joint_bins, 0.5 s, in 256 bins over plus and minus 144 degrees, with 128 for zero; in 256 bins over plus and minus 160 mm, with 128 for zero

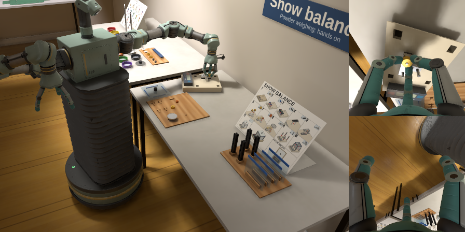R joints 126 67 -94 123 -112 134 99, 339 -328 305, 0 0 -100, 0 100 0, 142, tips 0 -82 147, 71 41 147, -71 41 147. L joints 70 96 -85 65 -109 92 -53, 248 754 66, 0 0 -100, 99 12 0, 18, tips 0 17 146, 12 -11 146, -18 -4 146. Torso joints 277. Base. Camera 1520 -663 1029, -62 54 -58, 64 77 2

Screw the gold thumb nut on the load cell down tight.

128 128 128 128 128 128 128 255 128 128 128 128 128 128 128 128 128 133 128 124 128 127 129 116 5 128 124 125 126 135 123 135 126 124 129 128 128 128
